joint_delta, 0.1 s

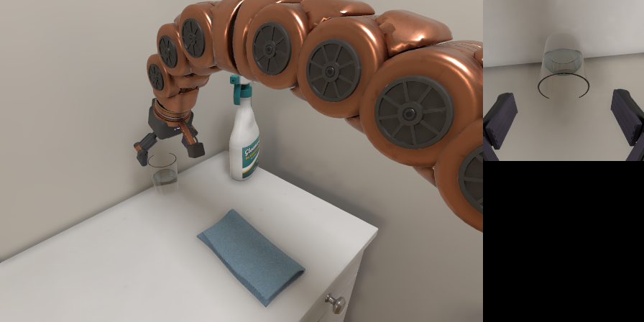R joints -51 21 5 7 -5 21 2, 637 553 971, 33 29 -90, -65 76 0, 96. Torso joints 583. Camera 42 389 1326, 84 0 -54, -1 -100 -1

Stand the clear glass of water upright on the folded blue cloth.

R500501500501500497500500
